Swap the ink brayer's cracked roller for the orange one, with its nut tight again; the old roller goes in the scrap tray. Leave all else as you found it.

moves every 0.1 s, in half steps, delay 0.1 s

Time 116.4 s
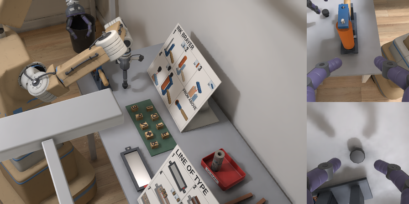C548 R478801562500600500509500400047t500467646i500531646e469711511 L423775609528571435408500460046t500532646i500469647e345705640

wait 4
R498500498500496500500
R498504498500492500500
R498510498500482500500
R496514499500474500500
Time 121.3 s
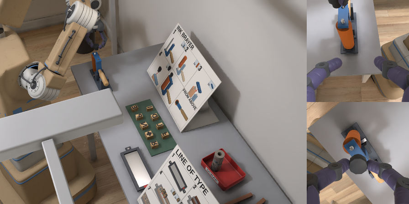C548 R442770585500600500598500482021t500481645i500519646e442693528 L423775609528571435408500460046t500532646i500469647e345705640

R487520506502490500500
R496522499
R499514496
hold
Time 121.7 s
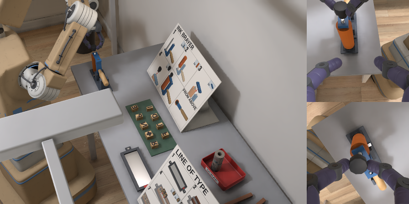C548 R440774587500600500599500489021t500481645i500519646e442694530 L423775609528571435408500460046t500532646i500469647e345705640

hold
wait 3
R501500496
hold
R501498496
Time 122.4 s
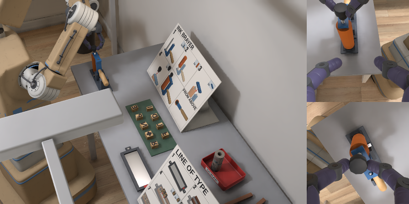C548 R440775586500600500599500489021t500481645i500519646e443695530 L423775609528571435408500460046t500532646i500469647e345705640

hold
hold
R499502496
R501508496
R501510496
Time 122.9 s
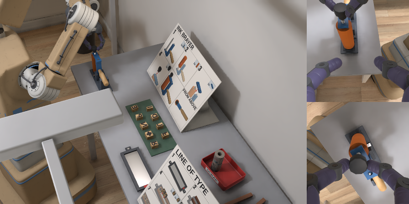C548 R441775586500600500599500489021t500481645i500519646e443695530 L423775609528571435408500460046t500532646i500469647e345705640

R500508498
R500506498
R500506498
hold
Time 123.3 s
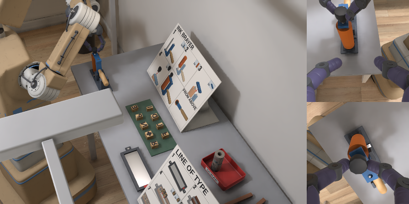C548 R441777586500600500599500489021t500481645i500519646e444696530 L423775609528571435408500460046t500532646i500469647e345705640

R499500496
hold
hold
R499498496500526500500
R499500496500556500500
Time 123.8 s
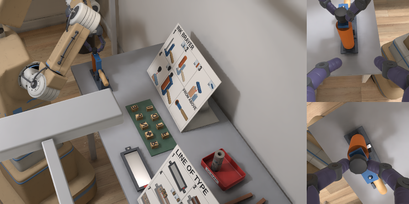C548 R441777586500600500598500482021t500481645i500519646e444696530 L423775609528571435408500460046t500532646i500469647e345705640

R500500498500584500500
R500498498500604500500e501508508
R499498496500612500500e497500505
R499498496500614500500e496500503
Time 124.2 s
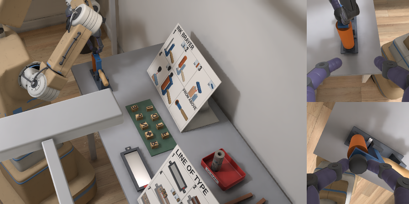C548 R441778586500600500573500431021t500481645i500519646e445698531 L423775609528571435408500460046t500532646i500469647e345705640

R499500496500612500500e499502504
R500500498500614500500e499502504
R499498496500614500500e501506504
R499498496500614500500e501506504
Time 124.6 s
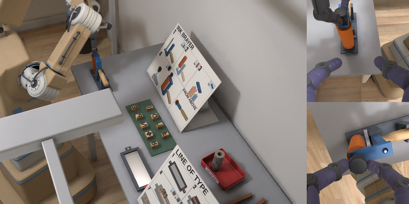C548 R441778587500600500502500400021t500481645i500519646e445697531 L423775609528571435408500460046t500532646i500469647e345705640

R499500496500614500500e498502502
R499500496500614500500e499502504
R499498496500614500500e499504504
R499498496500612500500e499502504
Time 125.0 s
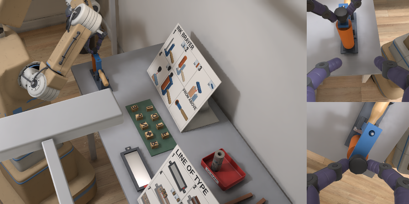C548 R441778586500600500428500431021t500481645i500519646e445698531 L423775609528571435408500460046t500532646i500469647e345705640

R499500496500612500500e501504504
R499500496500614500500e499504504
R500500498500614500500e501506504
R500500498500612500500e501504504
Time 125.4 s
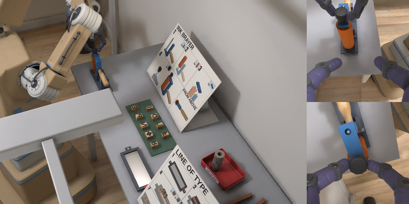C548 R441778586500600500401500513021t500481645i500519646e445698531 L423775609528571435408500460046t500532646i500469647e345705640

R499500496500616500500e498502502
R499500496500614500500e500504502
R499498496500614500500e501504504
R499500496500614500500e501504504
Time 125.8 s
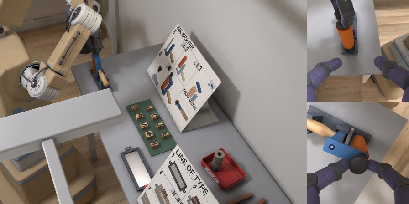C548 R441778586500600500441500581021t500481645i500519646e445698531 L423775609528571435408500460046t500532646i500469647e345705640

R497500496500614500500e501504504
R497498496500612500500e500504502
R499498496502612500500e503506504
R499500496502610500500e503506504
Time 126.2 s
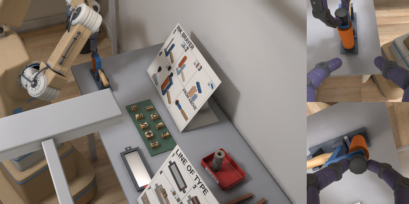C548 R441778586500600500507500600021t500481645i500519646e445698531 L423775609528571435408500460046t500532646i500469647e345705640

R497500496500598500500e503508506
R497498496500574500500
R498500498500544500500
hold
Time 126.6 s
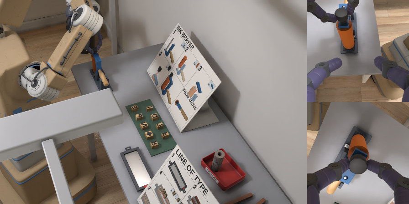C548 R441778586500600500566500575021t500481645i500519646e446699531 L423775609528571435408500460046t500532646i500469647e345705640

hold
R499498496500500500500
Rt500514494i500478491
Rt500505499i500492498
R498500498t500499500i500501500
Rt500497500i500503500
Rt500495500i500504500
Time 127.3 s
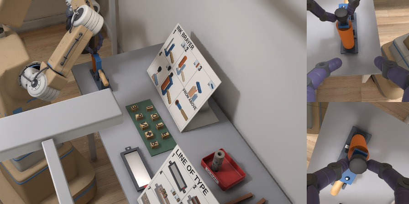C548 R441778586500600500567500575024t500480646i500520646e446699532 L423775609528571435408500460046t500532646i500469647e345705640

Rt500493500i500506500
Rt500495500i500506500
Ri500503500
R499496496500496500500
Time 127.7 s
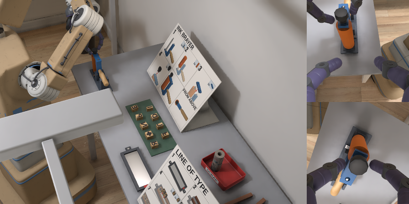C548 R441778586500600500567500575037t500473646i500526646e446699532 L423775609528571435408500460046t500532646i500469647e345705640

R499496496500474500500
R499498496500448500500
R497498496500420500500
R497498496500400500500e485484495
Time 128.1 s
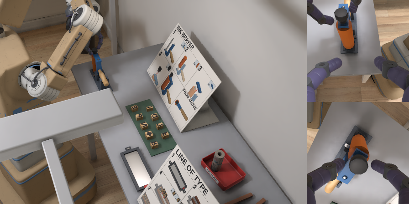C548 R441778586500600500552500585037t500473646i500527646e446699531 L423775609528571435408500460046t500532646i500469647e345705640

R499498496500392500500e483482495
R499498496500392500500e483484497
R500496498500392500500e485486497
R500496498500390500500e484486499
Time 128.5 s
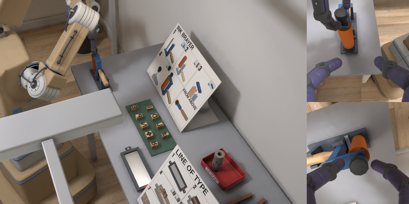C548 R441778586501600500472500596037t500473646i500527646e442694529 L423775609528571435408500460046t500532646i500469647e345705640

R500498498500390500500e482488499
R500498498500392500500e482488499
R500498498500390500500
R498496498500390500500e490496502
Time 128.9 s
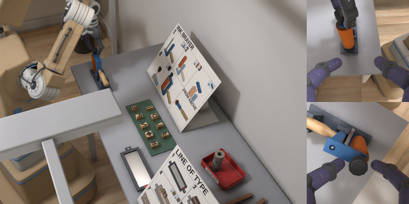C548 R441778586501600500418500557037t500473646i500527646e439692529 L423775609528571435408500460046t500532646i500469647e345705640

R497498496500390500500e498502502
R499498496500392500500e500502502
R501498496500388500500e500502502
R500498498500390500500e501504504
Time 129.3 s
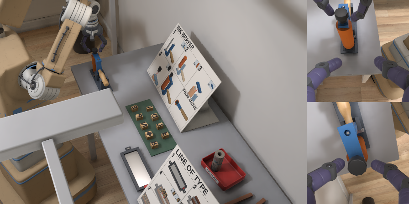C548 R441778586500600500404500473037t500473646i500527646e438690528 L423775609528571435408500460046t500532646i500469647e345705640

R500498498500390500500e501504506
R498498498500390500500e501504504
R500498498500390500500e501504504
R500498498500390500500e501506504
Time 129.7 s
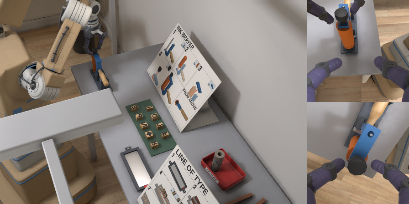C548 R441778586500600500451500413037t500473646i500527646e438691528 L423775609528571435408500460046t500532646i500469647e345705640

R500496498500392500500e499502504
R498498498500392500500e499502504
R500496498502392500500e501502504
R499498496500390500500e503504504
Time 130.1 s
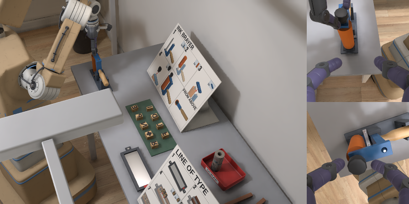C548 R441778586500600500516500401037t500473646i500527646e438691529 L423774609528571435408500460046t500532646i500469647e345705640

R499498496500388500500e500504502
R497498496500388500500e501504504
R499498496500390500500e503504504
R500498498500394500500e499502504
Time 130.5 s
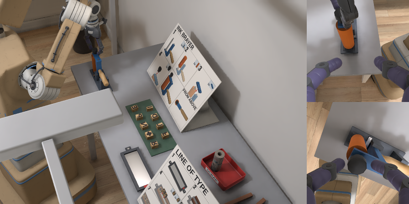C548 R441778586500600500586500449037t500473646i500527646e438691528 L423775609528571435408500460046t500532646i500469647e345705640

R500498498500406500500e499504504
R498498498500430500500e499502504
R498498498500458500500
hold
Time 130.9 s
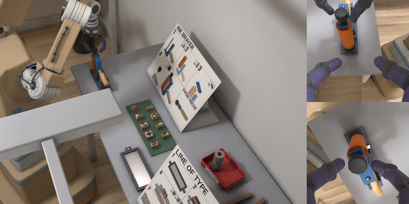C548 R441778586500600500600500502037t500473646i500527646e438690528 L423775609528571435408500460046t500532646i500469647e345705640

hold
hold
Rt500504500i500496500
hold
Rt500504500i500496500
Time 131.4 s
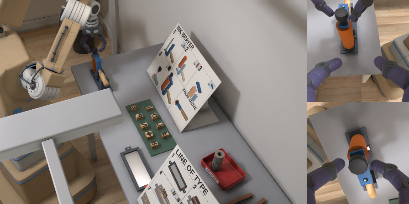C548 R441778586500600500600500510033t500475646i500525646e437690529 L423775609528571435408500460046t500532646i500469647e345705640

Rt500504500i500496500
Rt500504500i500496500
Rt500504500i500496500
Rt500499500i500499500
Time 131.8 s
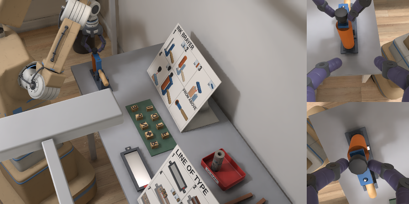C548 R441778586500600500600500510025t500479646i500521647e437690529 L423775609528571435408500460046t500532646i500469647e345705640

Rt500505498i500491497
Rt500512495i500482493
Rt500516494i500477490
R499496496502514500500i500478491
R500496498502540500500t500515494i500478491
R500496498500570500500
R500498498500594500500
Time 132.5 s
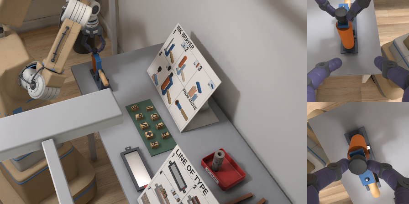C548 R441778586500600500600500497021t500481645i500519646e438691528 L423775609528571435408500460046t500532646i500469647e345705640

R498498498500610500500
R499498496500616500500
R499498496500614500500
R499498496500614500500
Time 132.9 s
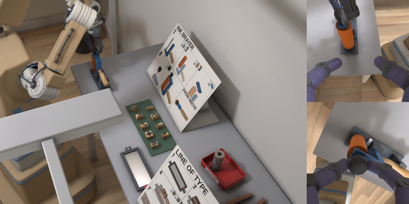C548 R441778586500600500573500432021t500481645i500519646e442694529 L423775609528571435408500460046t500532646i500469647e345705640

R500498498500614500500
R499498496500614500500
R499498496500614500500e503510506
R499496496500614500500e497502505
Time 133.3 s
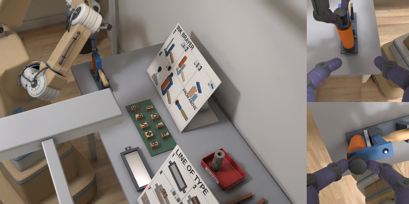C548 R441778586500600500501500400021t500481645i500519646e446698531 L423775609528571435408500460046t500532646i500469647e345705640

R499496496500614500500e495502505
R499498496500616500500e497502505
R499498496500616500500e497502505
R497496496500614500500e499502506
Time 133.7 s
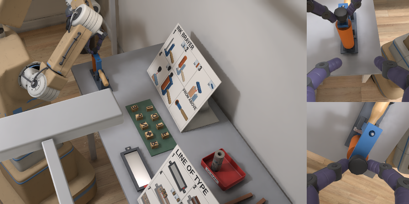C548 R441778586500600500427500431021t500481645i500519646e446698531 L423775609528571435408500460046t500532646i500469647e345705640

R499496496500614500500e499502506
R499496496500614500500e497502505
R499496496500616500500e499504504
R499498496500616500500e498502502
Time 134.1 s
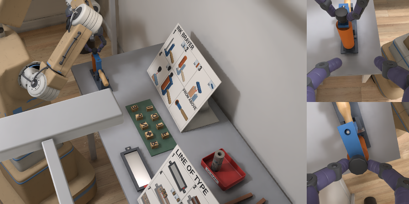C548 R441778586500600500401500514021t500481645i500519646e445698531 L423775609528571435408500460046t500532646i500469647e345705640

R499498496500616500500e498500502
R499498496500616500500e498502502
R499498496500616500500e500504502
R499498496502616500500e501506504
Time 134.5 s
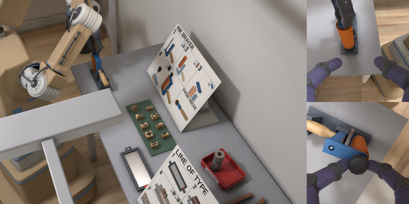C548 R441778586500600500435500576021t500481645i500519646e445698531 L423775609528571435408500460046t500532646i500469647e345705640

R497498496502614500500e501504504
R497498496500614500500e501504504
R498498498500602502500e499504504
R498498498500586500500e501508506
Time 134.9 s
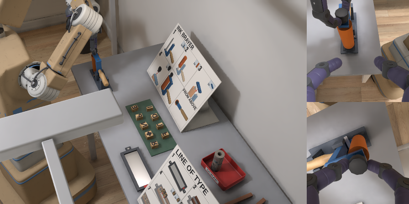C548 R441778586501600500511500599021t500481645i500519646e446698531 L423775609528571435408500460046t500532646i500469647e345705640

R499496496500560500500e503508506
R499496496500528500500
hold
hold
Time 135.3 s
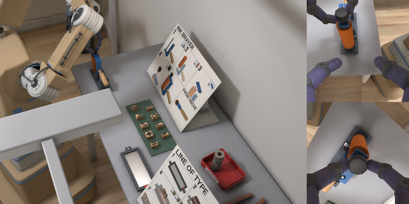C548 R441778586500600500553500585021t500481645i500519646e446699531 L423775609528571435408500460046t500532646i500469647e345705640

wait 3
R496496499
hold
hold
R499496496
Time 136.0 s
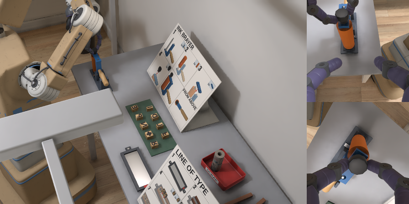C548 R441778586500600500553500585021t500481645i500519646e446699531 L423775609528571435408500460046t500532646i500469647e345705640

hold
Rt500508497i500489496
Rt500499500i500499500
Rt500498500i500502500
Rt500496500i500504500
Rt500496500i500504500
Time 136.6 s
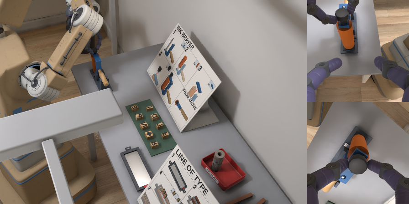C548 R441778586500600500553500585026t500479645i500521646e446699531 L423775609528571435408500460046t500532646i500469647e345705640

hold
Ri500502500
Rt500499500i500502500
R498498498500486500500t500498500
R500498498500462500500
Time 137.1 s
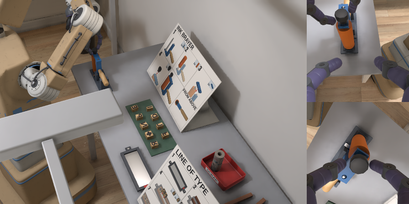C548 R441778586500600500552500585034t500475646i500525646e446699531 L423775609528571435408500460046t500532646i500469647e345705640

R500498498500434500500i500501500
R499498496500410500500
R497496496502396500500e485484495
R497498496500390500500e483482495
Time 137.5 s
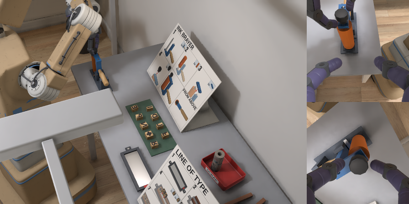C548 R441778586500600500513500599036t500473646i500526646e445697531 L423775609528571435408500460046t500532646i500469647e345705640

R499498496500390500500e481484497
R500498498500390500500e482486499
R500498498500392500500e482488499
R500496498500390500500e482486499
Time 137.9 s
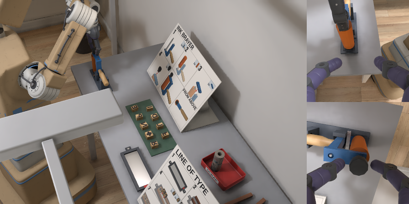C548 R441778586500600500439500579036t500473646i500526646e441693529 L423775609528571435408500460046t500532646i500469647e345705640

R499496496500388500500
R497496496500390500500
R497498496500390500500e498502502
R500498498500392500500e505508503
